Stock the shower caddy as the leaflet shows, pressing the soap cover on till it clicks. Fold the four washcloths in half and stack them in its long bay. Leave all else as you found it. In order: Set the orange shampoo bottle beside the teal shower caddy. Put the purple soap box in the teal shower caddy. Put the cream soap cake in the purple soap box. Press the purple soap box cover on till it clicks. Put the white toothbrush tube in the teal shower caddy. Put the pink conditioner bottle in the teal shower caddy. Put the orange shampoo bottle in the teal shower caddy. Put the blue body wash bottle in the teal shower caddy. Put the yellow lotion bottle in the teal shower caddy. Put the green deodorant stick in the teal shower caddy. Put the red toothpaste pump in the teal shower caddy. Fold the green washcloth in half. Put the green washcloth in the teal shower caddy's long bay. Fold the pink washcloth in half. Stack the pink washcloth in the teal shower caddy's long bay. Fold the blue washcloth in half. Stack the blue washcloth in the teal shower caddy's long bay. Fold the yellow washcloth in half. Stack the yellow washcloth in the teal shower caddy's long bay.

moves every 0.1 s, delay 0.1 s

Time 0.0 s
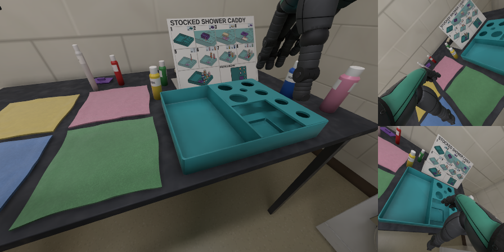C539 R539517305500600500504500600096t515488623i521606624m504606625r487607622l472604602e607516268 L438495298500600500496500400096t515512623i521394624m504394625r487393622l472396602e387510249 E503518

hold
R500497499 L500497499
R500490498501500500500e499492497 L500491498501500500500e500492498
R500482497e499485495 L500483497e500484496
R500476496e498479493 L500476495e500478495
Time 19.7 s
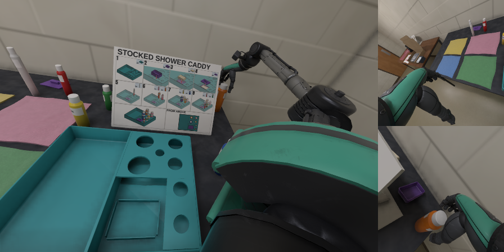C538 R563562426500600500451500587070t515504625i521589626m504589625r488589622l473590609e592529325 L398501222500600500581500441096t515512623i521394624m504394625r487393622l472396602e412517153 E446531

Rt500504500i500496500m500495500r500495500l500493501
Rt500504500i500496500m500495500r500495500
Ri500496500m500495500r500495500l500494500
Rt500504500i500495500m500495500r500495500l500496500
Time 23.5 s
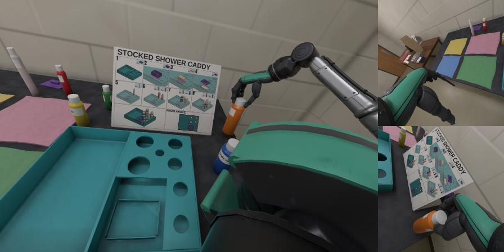C538 R566554368500600500422500563029t515524624i522569626m504567625r488562622l472564609e615534281 L397501222500600500581500441096t515512623i521394624m504394625r487393622l472396602e412517153 E446531

R476499472499490500500e500517497
R471499476499490500500e499516504
R468500480500490500500
R468501485500492500500
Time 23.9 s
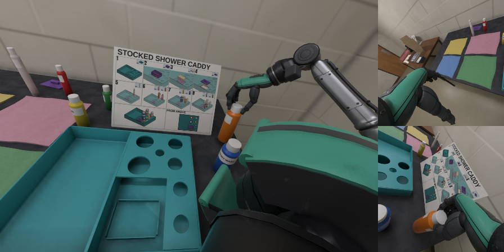C538 R555554356500600500414500550029t515524624i522569626m504567625r488562622l472564609e615540281 L397501222500600500581500441096t515512623i521394624m504394625r487393622l472396602e412517153 E446531

R470503489499494501500
R473505492499495501500
R477505494500496500500
R480504497500497500500
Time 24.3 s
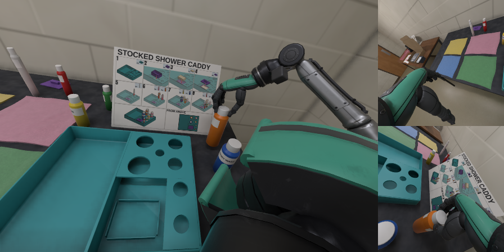C538 R543556352500600500409500542029t515524624i522569626m504567625r488562622l472564609e614539285 L397501222500600500581500441096t515512623i521394624m504394625r487393622l472396602e412517153 E446531

R487503498
R494501499
hold
hold
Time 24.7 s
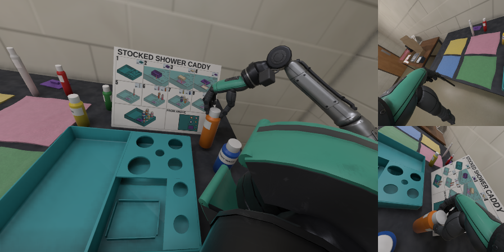C538 R538558351500600500409500541029t515524624i522569626m504567625r488562622l472564609e614538286 L397501222500600500581500441096t515512623i521394624m504394625r487393622l472396602e413517153 E446531

R501500498502499501500
R500502497503499501500
R500504496504500502500
R501505497504500502500
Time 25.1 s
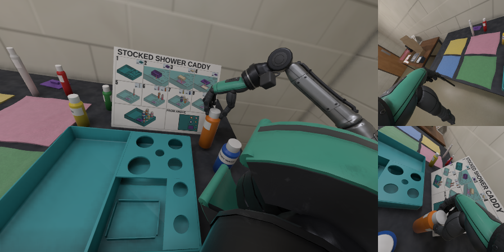C538 R538559351499600503408498540029t515524624i522569626m504567625r488562622l472564609e615540283 L397501222500600500581500441096t515512623i521394624m504394625r487393622l472396602e412517153 E446531

R501505498503500501500
R501504499
R500504499t505529490
R500503499
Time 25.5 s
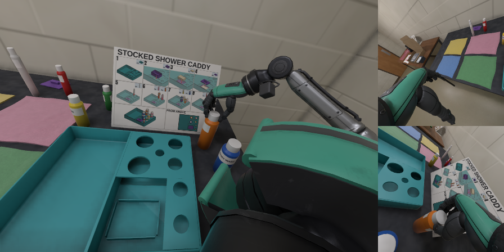C538 R538561350498600506408495540029t515524624i522569626m504567625r488562622l472564609e615541281 L397501222500600500581500441096t515512623i521394624m504394625r487393622l472396602e412517153 E446531

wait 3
R500501500t502522494i498484495m500492497
Rt501508499i499495499m500497499
Rt500499500i500501500m500501500r500501500l500501500
Rt500499500i501501500m500502500r500502500l500502500
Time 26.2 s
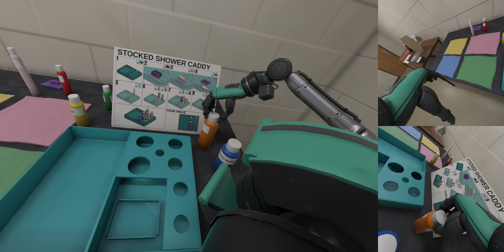C538 R538562350498600506408495540030t516523624i522570626m504567625r488562622l472564609e615541281 L397501222500600500581500441096t515512623i521394624m504394625r487393622l472396602e413517153 E446531

Rt500498500i501502500m500502500r500503500l500503500
Rt500498500i500502500m500502500r500503500l500503500
Rt500495500i500505500m500506500r500507500l500507500
Rt500491500i499509500m500511500r500516500l500513500
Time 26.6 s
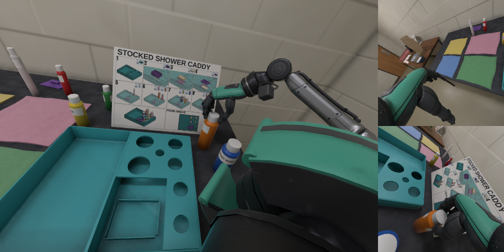C538 R538562350498600506408496540037t516520624i522573626m504571625r488566622l472568609e615541281 L397501222500600500581500441096t515512623i521394624m504394625r487393622l472396602e412517153 E446531

Rt499488500i499511499m500514500r500515500l500516500
Rt499491500r500512500l501512500
Rr500507500
Rt500499500l500504500
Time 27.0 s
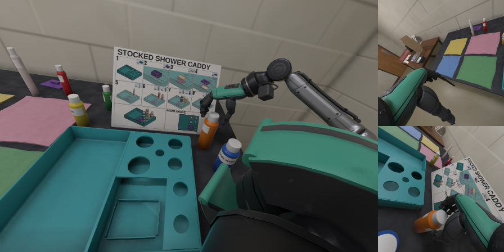C538 R538562350498600506408495540060t515509624i521584625m504584625r488582622l473584610e615541281 L397501222500600500581500441096t515512623i521394624m504394625r487393622l472396602e412517153 E446531

hold
hold
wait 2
R501485500t500495500i500505500m500505500r500506500l500504499
R502471501501500500500t500489500i500510500m500511500r500511500l500509497e499498510
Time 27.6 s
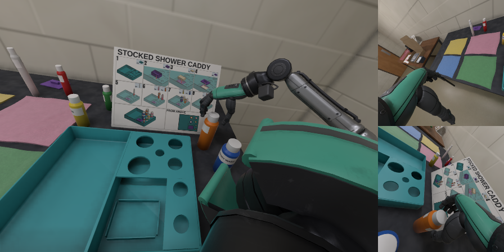C538 R538560350498600506409495540062t515509624i521585625m504585625r488585622l472588609e615541281 L397501222500600500581500441096t515512623i521394624m504394625r487393622l472396602e412517153 E446531

R508469505502497500500t500485500i500514501m500515500r500516500l500513495e498500513
R517476510503494499500t500488500i500509501
R527486517504492499500i500506500
R534493522504493499500
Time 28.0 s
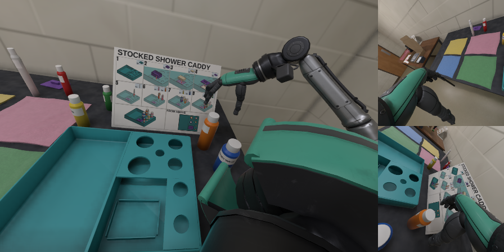C538 R545550355498599510406494533091t515493624i521599626m504600625r488601622l472600605e614541285 L397501222500600500581500441096t515512623i521394624m504394625r487393622l472396602e413517153 E446531

R537497525503493499500
R537497526503494498500
R535498529504494498500
R531499531504493498500e495501519
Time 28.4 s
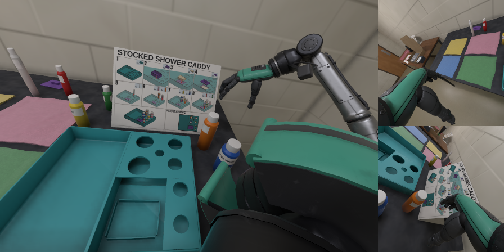C538 R561548366498599515403494524092t515493624i521600626m504600625r488601622l472600604e613541289 L397501222500600500581500441096t515512623i521394624m504394625r487393622l472396602e412517153 E446531

R525502534506491499500e494501521
R518505538509490500500e493501522
R514509540510490501500
R511514541510490501500
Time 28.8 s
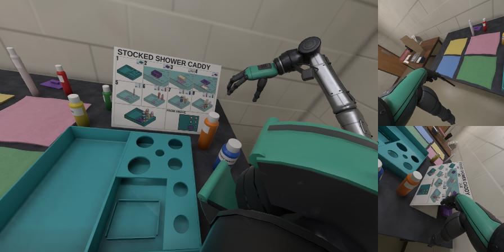C538 R569550382494597525401492509092t515493624i521600626m504600625r488601622l472600604e610541299 L397501222500600500581500441096t515512623i521394624m504394625r487393622l472396602e412517153 E446531

R508517541510491501500
R506519540510491501500
R504520540510491501500
R501520540510491501500
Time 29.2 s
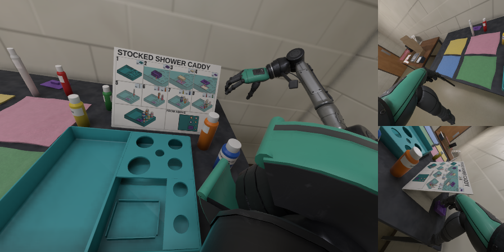C538 R572558400488592537401489493092t515493624i521600626m504600625r488601622l472600604e605541309 L397501222500600500581500441096t515512623i521394624m504394625r487393622l472396602e412517152 E446531

R496521539508493501500
R490521538507496501500
R482521535506498500500
R477521532505498500500
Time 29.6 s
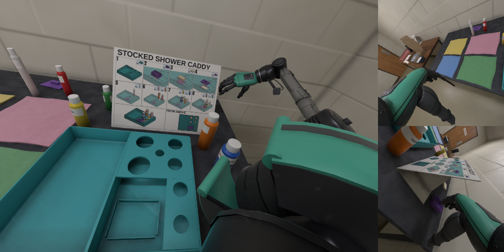C538 R568567416483588545402489484092t515493624i521600626m504600625r488601622l472600604e597540321 L397501222500600500581500441096t515512623i521394624m504394625r487393622l472396602e412517152 E446531

R475521528505498500500
R474520525505498500500
R475517521504499500500
R476515517503499501500
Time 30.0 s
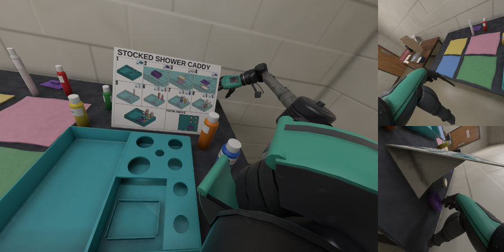C538 R557576427482585549402490481092t515493624i521600626m504600625r488601622l472600604e588537329 L397501222500600500581500441096t515512623i521394624m504394625r487393622l472396602e412517152 E446531

R479513512503499501500
R484510509
R491505505501500500500
hold
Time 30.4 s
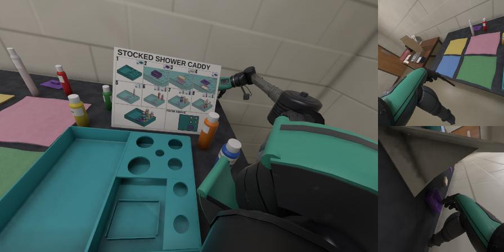C538 R550580431481584551403490480092t515493624i521600626m504600625r488601622l472600604e583536333 L397501222500600500581500441096t515512623i521394624m504394625r487393622l472396602e413517152 E446531

hold
hold
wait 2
R491500502
R482500504
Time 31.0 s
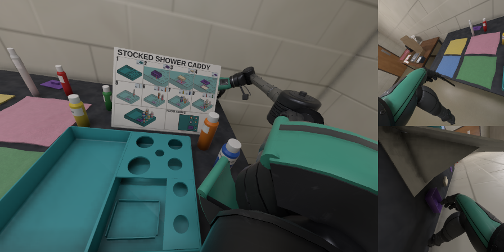C538 R550580432480583552403490480092t515493624i521600626m504600625r488601622l472600604e583536333 L397501222500600500581500441096t515512623i521394624m504394625r487393622l472396602e412517153 E446531

R475501505500499500500
R475503505
R474504504
R475505503
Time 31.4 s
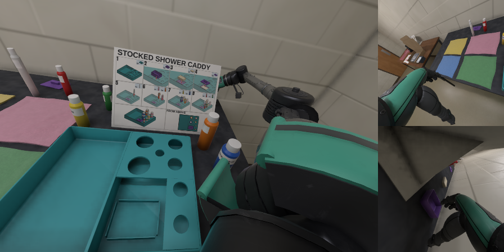C538 R540581434480584551403490479092t515493624i521600626m504600625r488601622l472600604e578535336 L397501222500600500581500441096t515512623i521394624m504394625r487393622l472396602e413517153 E446531

R475506503
R476509502501499500500
R478511501
R482514500
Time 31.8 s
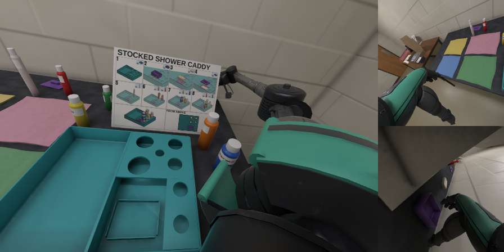C538 R529584435480583552403490478092t515493624i521600626m504600625r488601622l472600604e574534338 L397501222500600500581500441096t515512623i521394624m504394625r487393622l472396602e413517153 E446531

R489516499500500500500
R495517499
R499515500
R500512500
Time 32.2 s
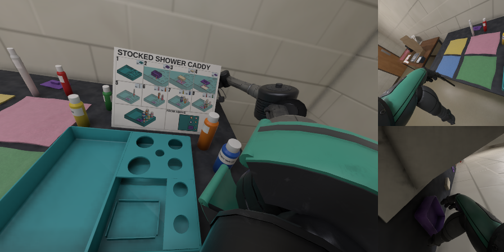C538 R525591435480583552403490478092t515493624i521600626m504600625r488601622l472600604e572536339 L397501222500600500581500441096t515512623i521394624m504394625r487393622l472396602e412517153 E446531

R500507500
hold
hold
hold
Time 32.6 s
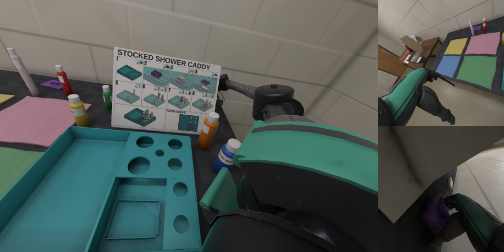C538 R525594435480583552403490478092t515493624i521600626m504600625r488601622l472600604e572536339 L397501222500600500581500441096t515512623i521394624m504394625r487393622l472396602e412517153 E446531

Rt500505500i500495500m500495500r500496500l500496502
hold
Rm500495500r500496500
Rt500504500i500496500m500495500r500496500l500496502
Rt500504500i500496500m500495500r500496500l500496502
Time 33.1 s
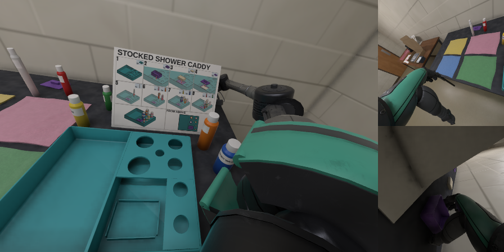C538 R525594435480583552403490478081t515498625i521595626m504594625r488596622l472596607e572536339 L397501222500600500581500441096t515512623i521394624m504394625r487393622l472396602e412517153 E446531

Rt500504500i500496500m500495500r500496500l501496502
Rt500504500i500496500m500495500r500496500l501496502
Rt500504500i500496500m500495500r500496500l501496501
Rt500504500i500496500m500495500r500496500l500495501
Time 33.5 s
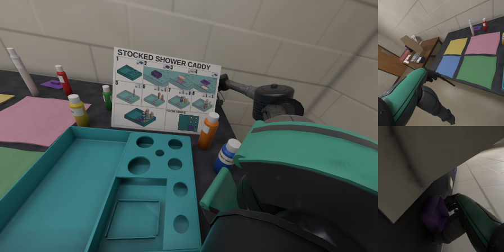C538 R525594435480583552403490478070t515503625i521589626m504588625r488591622l473590609e572536339 L397501222500600500581500441096t515512623i521394624m504394625r487393622l472396602e413517153 E446531

Rt500504500i500496500m500495500r500496500l500495500
Rt500499500i500496500m500501500r500496500l500495500
Rt500501500i499500500m501500500r500494500
Rt500510500i500497500m500498500r500494500
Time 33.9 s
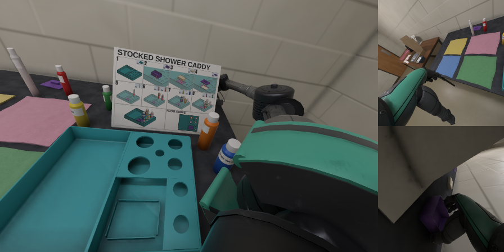C538 R525594435480583552403490478069t515503624i521587625m504587625r488586622l473584609e572536339 L397501222500600500581500441096t515512623i521394624m504394625r487393622l472396602e413517153 E446531

Rt500519499i500493500m500495499r500496500
Rt501524498i500489499m500494499r500498500
Rm500494499
Rt500524498i500488499m500492499r500497500l500499500
Rt500523498
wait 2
R503491500
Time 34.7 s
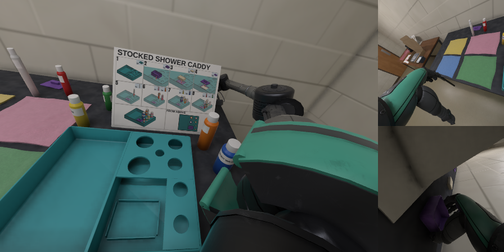C538 R525594435480583552403490478065t515506624i521586625m504586625r487586622l473583609e572536339 L397501222500600500581500441096t515512623i521394624m504394625r487393622l472396602e412517153 E446531

R507483500
R513481500
R518484499
R519489499
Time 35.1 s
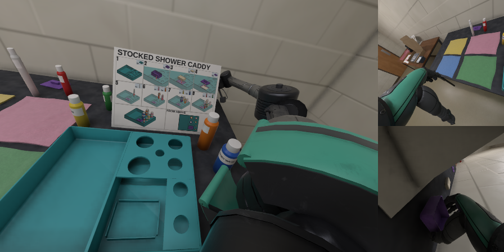C538 R529588435480583552403490478065t516506624i521586625m504586625r487586622l473583609e575535338 L397501222500600500581500441096t515512623i521394624m504394625r487393622l472396602e413517153 E446531

R518493499
R516496499
R513498499
R508499499
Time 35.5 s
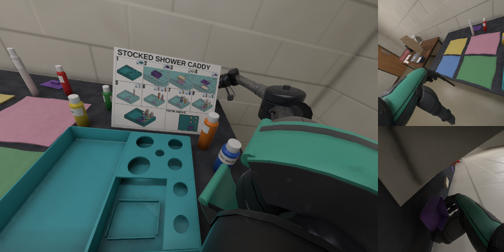C538 R536585434480583552403490478065t516506624i521586625m504586625r487586622l473583609e577535336 L397501222500600500581500441096t515512623i521394624m504394625r487393622l472396602e412517152 E446531

hold
hold
hold
R516496499
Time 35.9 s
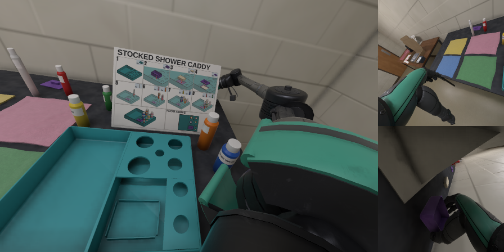C538 R537585434480583552403490478065t516506624i521586625m504586625r487586622l473583609e577535336 L397501222500600500581500441096t515512623i521394624m504394625r487393622l472396602e413517153 E446531

R533491497
R543486494500501500500
R544483490
R542480483500502500500
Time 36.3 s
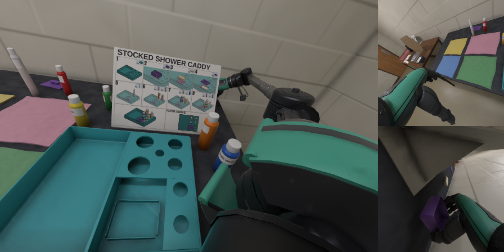C538 R553580432480583552403490479065t516506624i521586625m504586625r487586622l473583609e582535333 L397501222500600500581500441096t515512623i521394624m504394625r487393622l472396602e412517152 E446531

R538478478
R534476472499501500500e532509473
R530475468499501500500
R525474465500502500500
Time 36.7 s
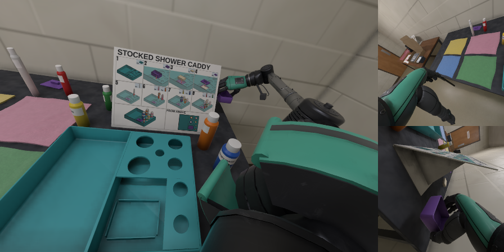C538 R568570421481583552402490481065t516506624i521586625m504586625r487586622l473583609e596538322 L397501222500600500581500441096t515512623i521394624m504394625r487393622l472396602e412517153 E446531

R521473463
R515471462499502500500t499523498i499488500r501497499
R508469462499504500500
R501468461499505500500
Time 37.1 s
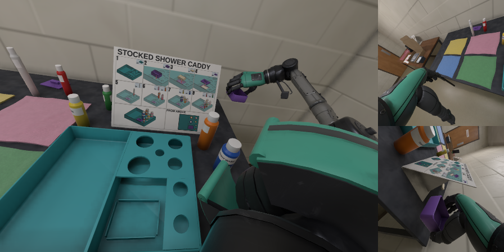C538 R575558405484583553402490485065t515506624i521586625m504586625r488586621l473583609e607540306 L398501222500600500581500441096t515512623i521394624m504394625r487393622l472396602e412517153 E446531

R496468460499507501500
R491468461500508501500
R487468463500509501500
R479468467499509500500
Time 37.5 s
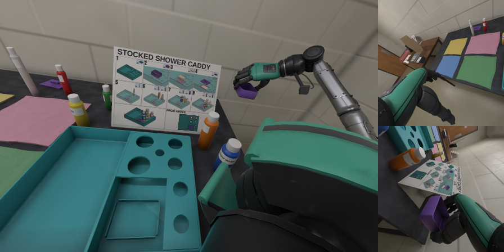C538 R573544388491583555400490497065t515506624i521586625m504586625r488586621l473583609e613539292 L398501222500600500581500441096t515512623i521394624m504394625r487393622l472396602e412517153 E446531

R472470472499509500500
R463476480499507501500
R457481487500506501500
R453485490500504501500
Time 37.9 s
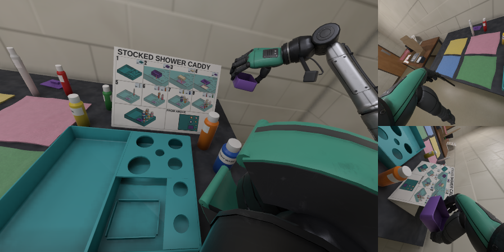C538 R559533379497583555401490509065t515506624i521586625m504586625r488586621l473583609e614535288 L398501222500600500581500441096t515512623i521394624m504394625r487393622l472396602e412517153 E446531

R451488491500504501500
R451490491500504500500
R451492492500504500500
R451495491500504501500
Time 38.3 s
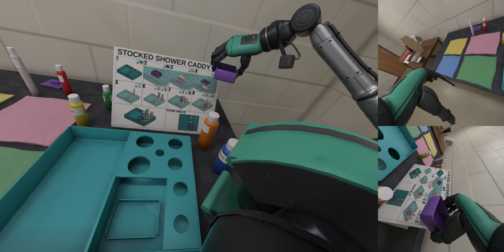C538 R538529375501583555402491516065t515506624i521586625m504586625r488586621l473583609e612527294 L398501222500600500581500441096t515512623i521394624m504394625r487393622l472396602e412517153 E446531

R451498489500505501500e491488523
R451500488501506500500
R451501489501506500500
R450503488501507500500
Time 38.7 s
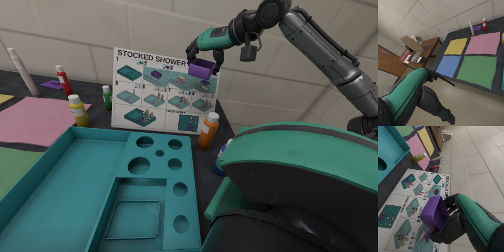C538 R517529371506583555403491524065t515506624i521586625m504586625r488586621l473583609e607522305 L397501222500600500581500441096t515512623i521394624m504394625r487393622l472396602e412517153 E446531

R450504487501507500500
R450505486500507500500
R451505486500507499500
R452506486501507499500
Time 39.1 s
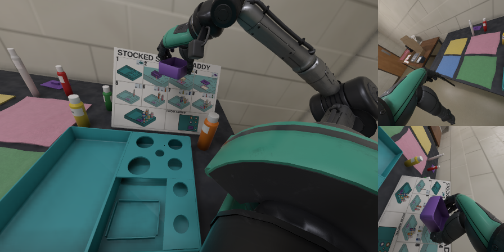C538 R496531365513583555406492534065t515506624i521586625m504586625r488586621l473583609e591523326 L397501222500600500581500441096t515512623i521394624m504394625r487393622l472396602e412517153 E446531

R454507485501507500500e426546553
R454509483500506500500e423538538
R454510480501505498500
R457512479501505498500
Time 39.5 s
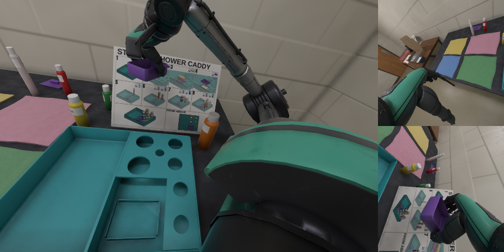C538 R477535358518583553410492543065t515506624i521586625m504586625r488586621l473583609e560539343 L398501222500600500581500441096t515512623i521394624m504394625r487393622l472396602e413517152 E446532

R461514479501505498500
R466514481501504499500
R470514483500504499500e464501500
R476511486500503499500e475494500
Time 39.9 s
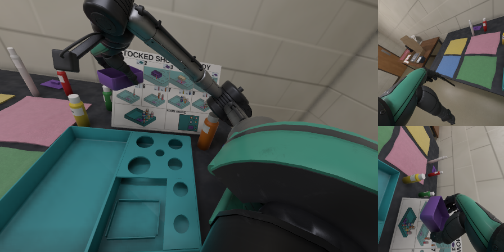C538 R462541350524582552413494549065t515506624i521586625m504586625r488586621l473583609e539542344 L397501222500600500581500441096t515512623i521394624m504394625r487393622l472396602e413517153 E446531

R481509488500502499500e481492499
R489505492e489495499
R496501497t501523498m501492499r500496500e497497500
hold
